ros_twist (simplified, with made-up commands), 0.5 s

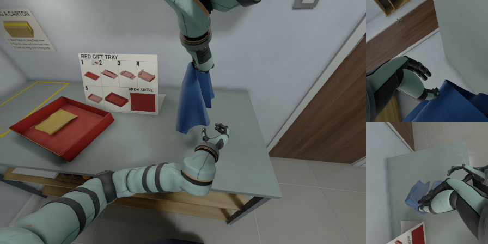R 588 33 1134, 82 33 -47, -24 -55 -80, 0, tips 12 32 106, 20 41 105, 6 41 107. L 500 -32 939, 91 31 -27, -33 94 -4, 32, tips 13 -17 104, 18 -61 105, 4 -62 105. Base. Head 8 36. Camera 178 12 1313, 67 11 -73, 14 -99 -3

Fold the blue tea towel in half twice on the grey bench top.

right_twist: {linear: {x: 0.000, y: 0.001, z: 0.000}, angular: {x: 0.00, y: 0.00, z: 0.00}}
right_gripper: {position: 0.000}
right_thumb: {thumb_x: 0.000, thumb_y: 0.000, thumb_z: 0.000}
right_index: {index_x: 0.000, index_y: 0.000, index_z: 0.000}
right_middle: {middle_x: 0.000, middle_y: 0.000, middle_z: 0.000}
left_twist: {linear: {x: 0.049, y: 0.027, z: -0.010}, angular: {x: -0.23, y: 0.00, z: -0.03}}
left_gripper: {position: 0.019}
left_thumb: {thumb_x: 0.001, thumb_y: -0.011, thumb_z: -0.001}
left_index: {index_x: -0.001, index_y: 0.010, index_z: -0.001}
left_middle: {middle_x: -0.001, middle_y: 0.008, middle_z: -0.001}
cmd_vel: {linear: {x: 0.000, y: 0.000}, angular: {z: 0.000}}
head: {pan: 0.00, tilt: 0.00}
